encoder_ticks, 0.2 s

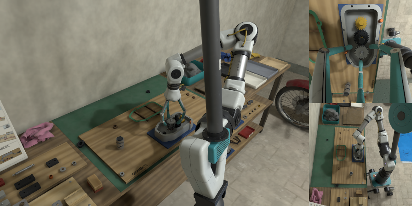R joints 5 134 13 134 -54 62 82, 365 -221 93, -1 1 -100, -77 63 2, 63, tips 0 -37 199, 34 20 199, -32 19 199. Torso joints 182. Base. Camera -138 632 872, 48 -67 -56, -80 -60 3
2102,3576,2196,3570,1435,2757,2986,63,0,-37,199,34,20,199,-32,19,199,182,0,0,2048

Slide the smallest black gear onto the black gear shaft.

2123,3575,2206,3560,1459,2784,2975,57,0,-35,199,33,19,199,-31,18,199,182,0,0,2048
